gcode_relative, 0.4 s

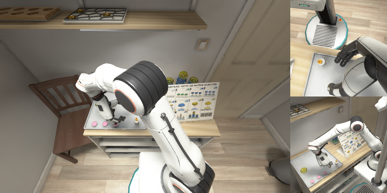R 434 306 170, 46 -51 -73, -81 11 -58, 65, tips 21 23 177, 34 109 178, 9 109 178, -14 57 93, -31 55 84. Base. Head 0 50. Camera 18 158 828, 64 0 -77, 0 -100 0

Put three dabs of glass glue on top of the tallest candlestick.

G91 G1 X-18.7 Y7.8 Z-20.6 A-0.4 B6.5 C13.7 S64.7
